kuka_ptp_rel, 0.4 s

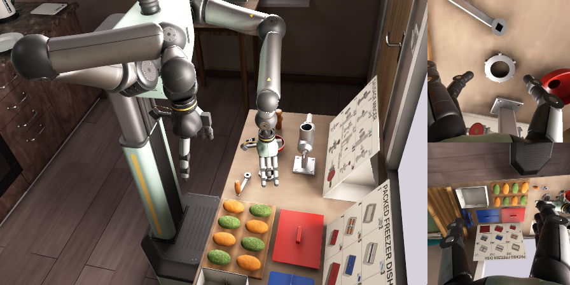R joints 22 130 -3 126 -84 42 29, 309 -453 475, 0 0 -100, 0 100 0, 126, tips 0 -75 145, 23 74 147, 0 74 147, -23 74 147. L joints 82 -5 -116 84 -64 -5 103, 429 -75 55, 1 0 -100, -24 97 0, 92, tips 0 55 145, 23 -103 129, 0 -54 146, -23 -101 130. Torso joints 837. Base. Camera 613 -1110 1154, -26 69 -67, 96 25 -11

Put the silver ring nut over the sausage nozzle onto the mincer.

R: PTP_REL {A1 0.10, A2 0.12, A3 0.08, A4 -0.01, A5 -0.10, A6 0.18, A7 -0.08}
L: PTP_REL {A1 -2.77, A2 -1.08, A3 -2.65, A4 -3.60, A5 3.00, A6 -0.80, A7 0.10}
SET_torso({t1 -1.0})
